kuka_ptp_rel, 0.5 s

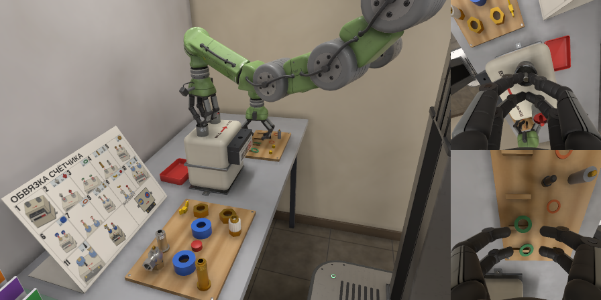R joints 18 2 47 34 151 101 -53, 515 -333 750, 0 4 -100, -100 -4 0, 42, tips 18 -29 131, 18 29 131, -18 29 131, -18 -29 131. L joints -23 40 17 52 125 141 -51, 606 -30 953, 0 0 -100, 94 -34 0, 3, tips 18 9 146, 18 -10 146, -18 -5 145, -18 5 145. Torso joints 738. Base. Camera 147 891 1370, 35 -81 -46, -93 -36 -7

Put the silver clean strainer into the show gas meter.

R: PTP_REL {A1 -0.48, A2 3.03, A3 -4.31, A4 -0.81, A5 1.45, A6 -3.00, A7 7.75}
R: GRIP(42.5)
L: PTP_REL {A1 0.00, A2 0.10, A3 0.19, A4 -0.14, A5 -0.21, A6 0.28, A7 -0.21}
L: GRIP(0.0)
L: SET_thumb({thumb_x 0.0, thumb_y 15.7, thumb_z 7.2})
L: SET_index({index_x 0.0, index_y -23.2, index_z 10.8})
L: SET_middle({middle_x 0.0, middle_y -19.2, middle_z 10.2})
L: SET_ring({ring_x 0.0, ring_y 18.3, ring_z 9.3})
